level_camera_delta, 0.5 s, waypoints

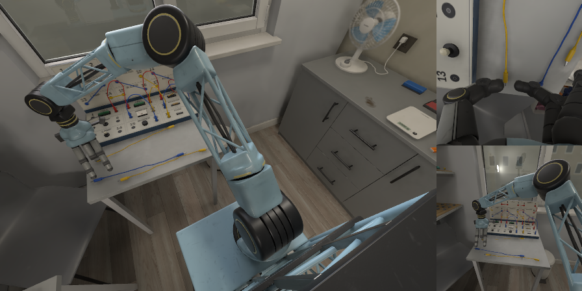R -519 641 439, 4 100 -6, 56 -8 -83, 18, tips 0 -22 158, 30 124 157, 0 19 160, -30 125 157. Base. Camera 693, 0 80 60, 100 0 0

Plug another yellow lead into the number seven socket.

R498546501501501501501t500500501i500500500m500500500r500500500 B500500500
